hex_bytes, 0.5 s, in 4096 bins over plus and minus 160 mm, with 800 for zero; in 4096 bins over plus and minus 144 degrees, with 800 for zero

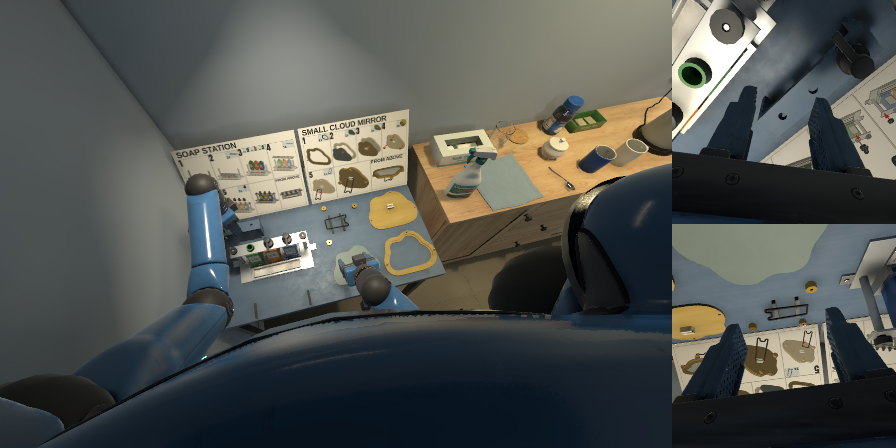R 54 815 281, -19 78 60, -96 0 -29, 70. L -342 800 394, 1 100 0, -73 1 68, 47. Base. Camera 951, 0 89 45, 100 0 0

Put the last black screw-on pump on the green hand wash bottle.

800800800800800800416966B178C98018024CE801800800800
